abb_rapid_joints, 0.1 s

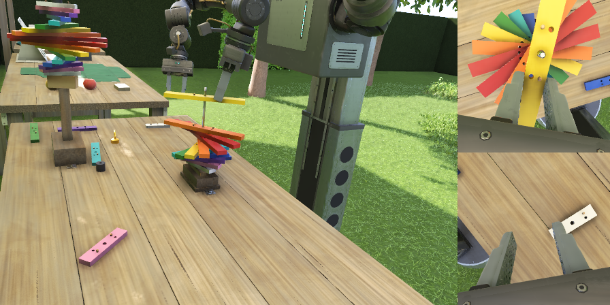R joints 100 68 -123 135 -45 -13 -95, 383 -293 134, 19 38 -91, 89 -45 0, 42. L joints 111 34 -107 136 -70 -5 -18, 435 184 240, 23 -12 -97, -49 -87 0, 23. Torso joints 777. Base. Camera 817 972 427, -44 -82 -36, -89 44 9
T_ROB_R: MoveAbsJ [99.6,67.8,-122.6,135.2,-44.6,-12.8,-95.3], vmax, fine, tool0;
T_ROB_R: g_MoveTo 42.0;
T_ROB_L: MoveAbsJ [111.5,33.6,-106.6,136.5,-69.7,-5.2,-17.5], vmax, fine, tool0;
T_ROB_L: g_MoveTo 23.4;
Set_torso [777.0];
Set_base [0.0,0.0,0.0];

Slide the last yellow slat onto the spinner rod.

T_ROB_R: MoveAbsJ [99.7,67.9,-122.6,135.3,-44.6,-12.7,-95.3], vmax, fine, tool0;
T_ROB_L: MoveAbsJ [106.9,33.1,-108.4,135.8,-69.1,-10.8,-18.7], vmax, fine, tool0;
T_ROB_L: g_MoveTo 0.4;
